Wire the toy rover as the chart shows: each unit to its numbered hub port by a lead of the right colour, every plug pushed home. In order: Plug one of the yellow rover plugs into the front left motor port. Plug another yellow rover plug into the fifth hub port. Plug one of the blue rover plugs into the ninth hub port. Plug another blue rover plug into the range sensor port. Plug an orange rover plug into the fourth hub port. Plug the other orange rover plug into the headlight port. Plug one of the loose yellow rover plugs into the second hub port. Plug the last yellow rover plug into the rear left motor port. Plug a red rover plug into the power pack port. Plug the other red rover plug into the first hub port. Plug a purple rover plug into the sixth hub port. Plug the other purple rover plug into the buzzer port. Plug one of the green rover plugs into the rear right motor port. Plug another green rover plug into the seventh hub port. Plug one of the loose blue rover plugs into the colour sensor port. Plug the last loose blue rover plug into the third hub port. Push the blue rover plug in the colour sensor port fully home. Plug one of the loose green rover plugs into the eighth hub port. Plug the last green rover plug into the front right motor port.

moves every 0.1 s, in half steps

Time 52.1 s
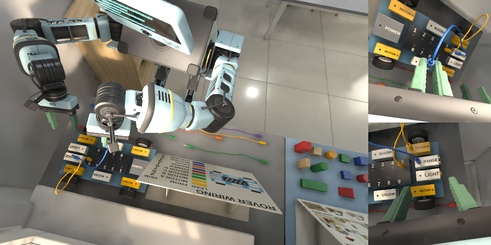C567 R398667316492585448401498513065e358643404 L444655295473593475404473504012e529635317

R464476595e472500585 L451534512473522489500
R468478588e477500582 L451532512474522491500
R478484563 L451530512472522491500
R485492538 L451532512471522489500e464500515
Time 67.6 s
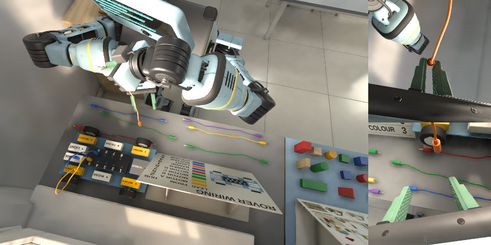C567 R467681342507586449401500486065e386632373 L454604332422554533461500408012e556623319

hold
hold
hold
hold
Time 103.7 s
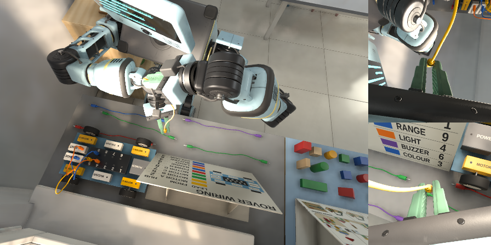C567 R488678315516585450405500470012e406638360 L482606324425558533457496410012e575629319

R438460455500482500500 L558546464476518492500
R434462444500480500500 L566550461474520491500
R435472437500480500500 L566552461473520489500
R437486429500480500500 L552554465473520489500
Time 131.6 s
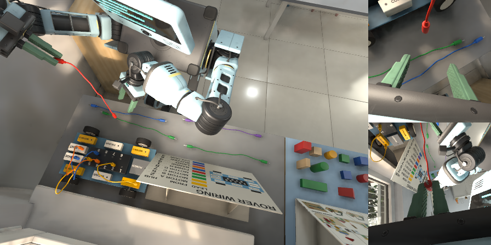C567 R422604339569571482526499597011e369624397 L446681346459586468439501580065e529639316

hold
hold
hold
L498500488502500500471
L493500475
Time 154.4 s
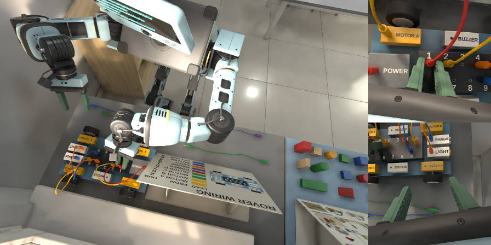C567 R410662330499586448400500503065e357643406 L447690285481586452407500537019e535650312

R512502500500502500500 L508452519
R516504501 L511432526
R516504501 L515418534
R516504501500502500500 L518408537500500500514
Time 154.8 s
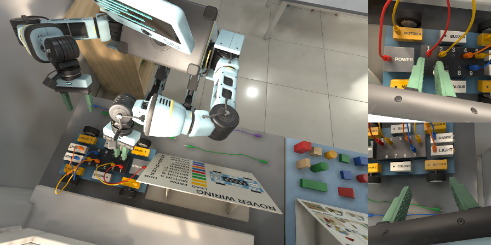C567 R413662330498586448400500504065e358643404 L450674291481585452407500537019e536644313

R518504500 L518408539502500500500e509442515
R518504498500502500500e506490491 L520418539504498501500
R516504499e506492491 L527446535511492502500
R516504501500502500500e508494488 L537474532519486504500
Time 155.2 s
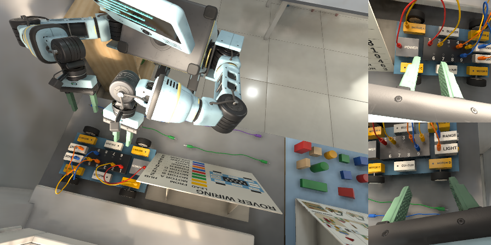C567 R417663330497586448400500505065e359641402 L456659300481588456406497533033e539633315

R516508501 L544500528526484507500
R518504498500502500500 L546506528530482508500
R518504500 L549510529530480508500
R518504500500502500500 L549510529530480508500
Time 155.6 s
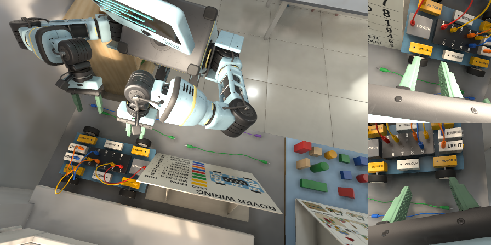C567 R420664330497586448400500507065e361641399 L465660305480594471403486520033e547636313

R516504501 L549512529530480508500
R516504499500502500500 L549510529530480508500
R516504499 L549508529530480508500
R518504500500502500500 L546508528530480508500
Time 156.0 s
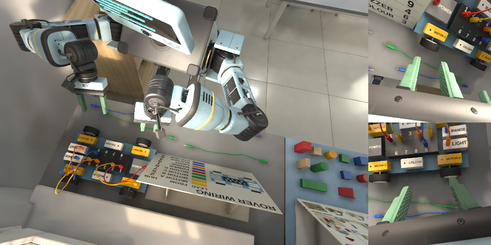C567 R424665330496586448400500508065e362640396 L477663313476597492403476498033e558642312

R516506501 L546508528530480506500
R516506499500502500500 L545506530530482506500
R518504500 L545506530530482508500
R518504500500502500500 L545506530530480508500
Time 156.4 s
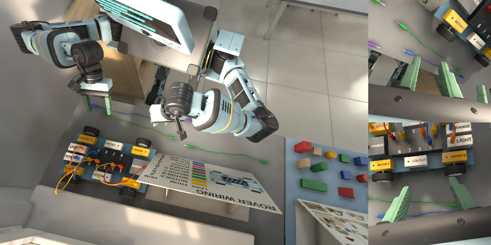C567 R428666330495586448400500509065e364639393 L486664319471595507406473480033e570648313

R516504501 L547508530530480508500
R513502502500502500500 L544512528530480508500
R506500501 L542518526530480508500e565528522
R502500500 L540524525530482508500e564526526
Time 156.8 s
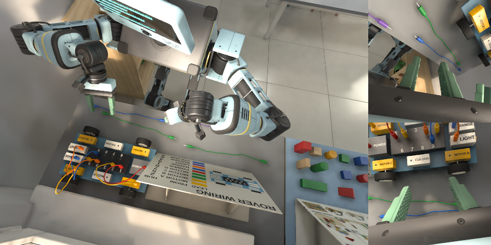C567 R430666330495585448401500511065e366639391 L496667326461589525414474457033e584654316

L537526523530482508500
L537526523530480508500
L537524523530480508500
L537526523530482508500
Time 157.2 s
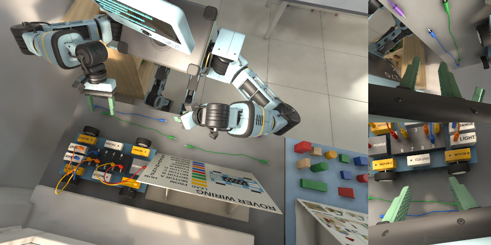C567 R430667330495586448401500511065e366639391 L505673331450578537423480439033e599661324

L537528521530480508500
L535526522530480508500
L537524521530482508500
L536526519528482509500
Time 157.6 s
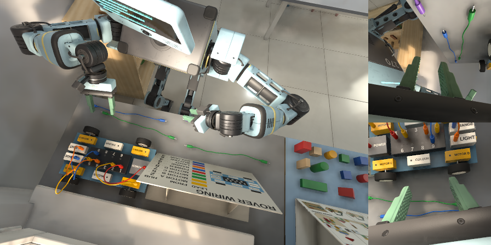C567 R430667330495586448401500511065e366639391 L513679336439565546434491425033e613665337

L534530520526482509500
L528536519524484508500
L513552516517490503500
L498564513508496500500
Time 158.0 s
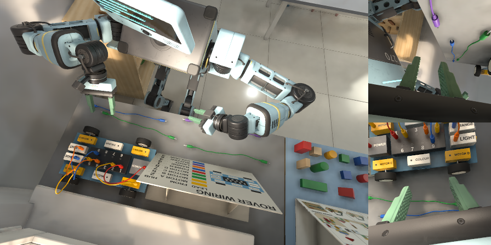C567 R430667330495585448401500511065e366639391 L517689340432555548442500418033e622665349

L494554509502498502500
L495534507
L498516502
hold
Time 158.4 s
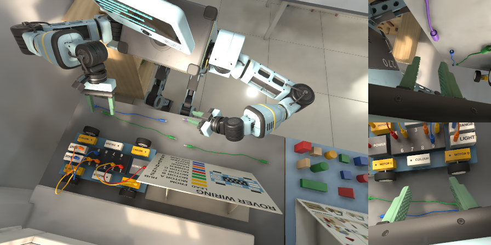C567 R430667330495586448401500511065e366639391 L516695341431554548443500418033e623666350

hold
hold
L494516501
L491534504
L487550505
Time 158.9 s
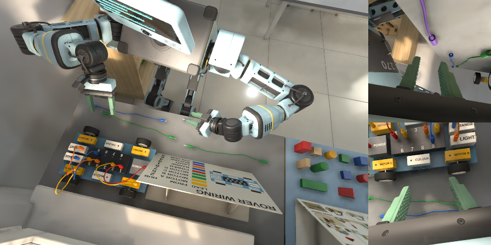C567 R430667330495586448401500511065e366639391 L515699342431554548443500418033e622667349

L485558507
L491544506
L494524503
hold
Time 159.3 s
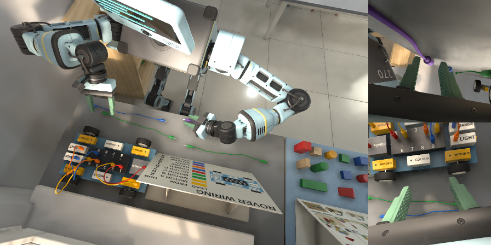C567 R430667330495586448401500511065e366639391 L513708343431554548443500418033e621671348

L500502500
L502500500500500498467
hold
L500500500
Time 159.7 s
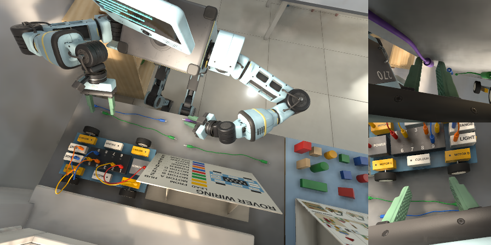C567 R430667330495586448401500511065e366639391 L513708343431555548443500418018e621671347

hold
hold
hold
L500498500
L502486498
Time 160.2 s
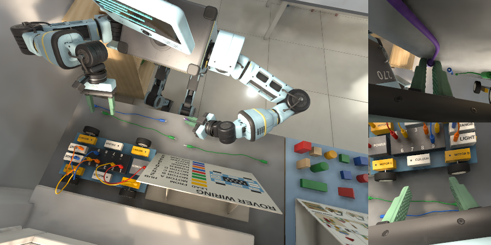C567 R430667330495586448401500511065e366639391 L513708343432555548443500418012e621671347

L503468495
L498446492
L487430488500500498500e488488482
L467422486497500494500e472492459
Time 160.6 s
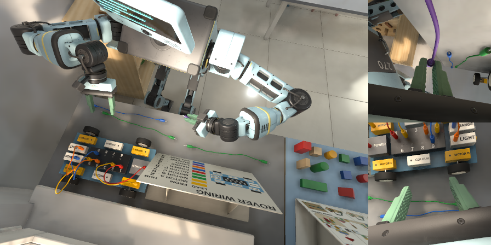C567 R430666330494586448401500511065e366638391 L511695340432556547443501418012e620669346

L450420483495500495500e454496440
L444418485495500495500
L444418485496500493500
L446418484496500493500
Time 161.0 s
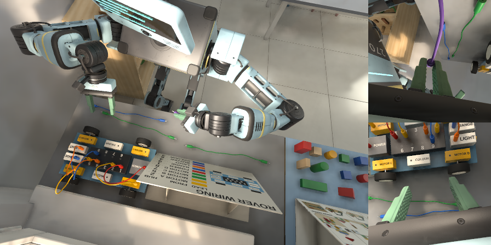C567 R430667330495586448401500511065e366639391 L499677337436561546443501418012e608667332

L446418484495500495500
L444420485495500495500
L444422485495498495500
L446422482495498495500e426446464
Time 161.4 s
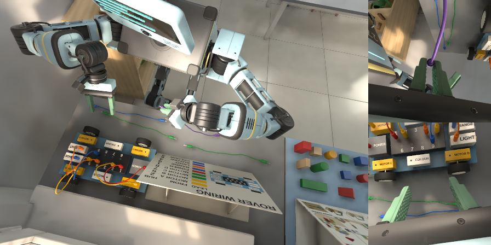C567 R430667330494586449401500511065e366639391 L487659333438566543443500418012e591659319

R502502500 L454424483495500495500e431446473
R508502500500498500500 L473438485497500496500e452458485
R518504500500496500500 L491452485
R543508502500492500500 L507462486500500498500
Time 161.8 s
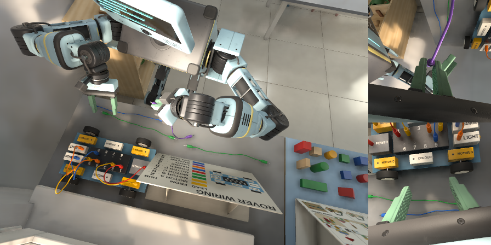C567 R434667330496586448400500509065e367638390 L482646330440568542443501418012e580650315

R566514503500488500500 L516468487
R582516502500486500500e540490453 L518470488
R590518503500484500500e549488450 L516468489
R595520504500484500500e555492446 L513466491
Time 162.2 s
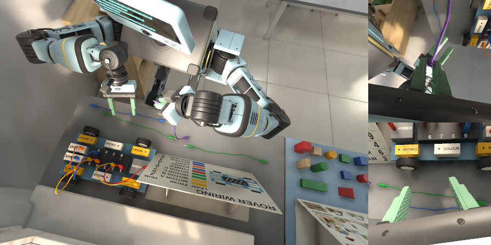C567 R452671331501586448400500497065e376636380 L486639327441569542443501418012e580647316

R595520506500484500500e563492447 L507462495
R593520506500484500500 L504454497500500502500
R593520504500482498500 L500444500503500504500
R593520504500482498500 L498426500506500509500
